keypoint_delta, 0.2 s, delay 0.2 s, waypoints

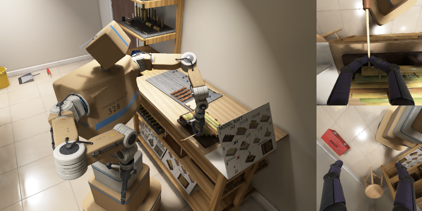R -131 868 554, -5 100 -2, 15 3 99, 126, tips 0 -74 146, 0 74 147. L 245 952 973, -1 100 -1, -53 0 85, 0, tips 0 7 145, 0 -7 145. Base. Camera 1010, 0 60 80, 100 -1 0

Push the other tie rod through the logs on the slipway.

R500500500t500500500i500500500 L501500500502501503502501503t500475485i500541467 B500500500
